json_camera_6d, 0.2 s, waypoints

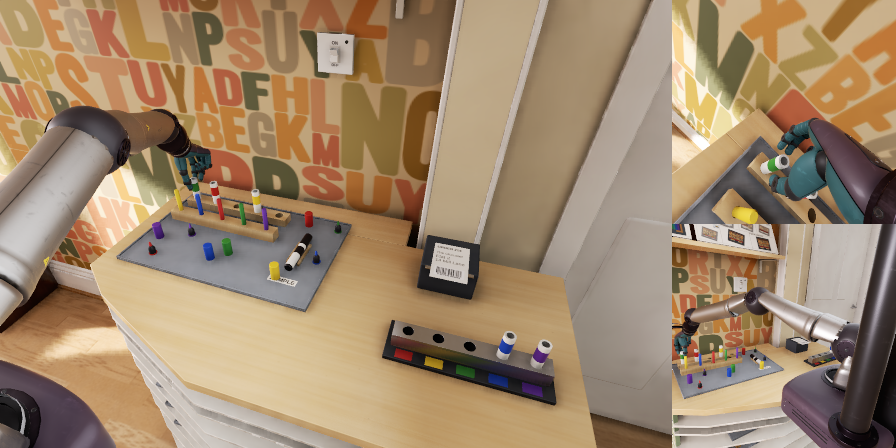R -398 -122 1102, 0 80 59, 11 -59 80, 38, tips 15 20 125, 24 73 126, 6 73 125, -10 40 66, -21 39 59. Base. Camera 643, 0 -80 -59
{"arm": {"position": [-0.398, -0.122, 1.102], "rotation": [-0.994, -0.070, 0.087, 0.111, -0.591, 0.799], "gripper": 0.038, "thumb": [0.015, 0.020, 0.125], "index": [0.024, 0.073, 0.126], "middle": [0.006, 0.073, 0.125], "ring": [-0.010, 0.040, 0.066], "little": [-0.021, 0.039, 0.059]}, "base": [0.000, 0.000, 0.000]}

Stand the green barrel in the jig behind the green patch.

{"arm": {"position": [-0.398, -0.122, 1.103], "rotation": [-0.994, -0.069, 0.086, 0.111, -0.588, 0.802], "gripper": 0.036, "thumb": [0.015, 0.023, 0.125], "index": [0.024, 0.070, 0.126], "middle": [0.006, 0.071, 0.125], "ring": [-0.010, 0.041, 0.065], "little": [-0.021, 0.040, 0.058]}, "base": [0.000, 0.000, 0.000]}
